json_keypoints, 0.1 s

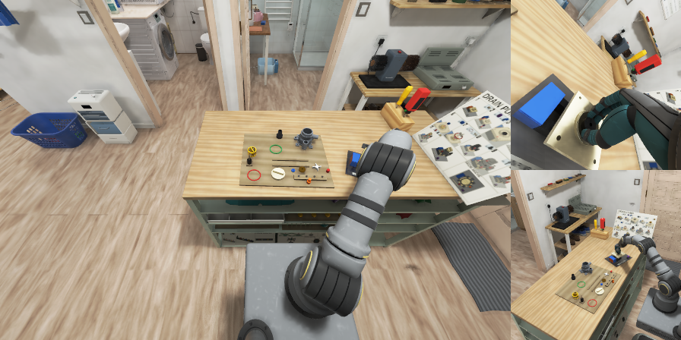R 537 -380 76, -7 -12 -99, 85 -52 1, 18, tips 13 23 104, 20 53 106, 5 53 106. Base. Head 0 53. Camera 14 158 678, 60 0 -80, 0 -100 0
{"arm": {"points": [545.3, -365.0, 194.6, 521.3, -369.8, 75.7, 553.4, -389.5, 75.9], "thumb": [13.2, 23.0, 104.0], "index": [19.8, 53.2, 105.6], "middle": [5.3, 53.4, 105.6]}, "base": [0.0, 0.0, 0.000], "head": [-0.001, 0.924]}

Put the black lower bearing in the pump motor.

{"arm": {"points": [540.9, -371.8, 194.0, 526.7, -373.6, 74.3, 546.4, -385.7, 74.4], "thumb": [14.3, 28.6, 102.8], "index": [19.8, 50.0, 105.2], "middle": [5.2, 51.3, 105.0]}, "head": [0.001, 0.924]}
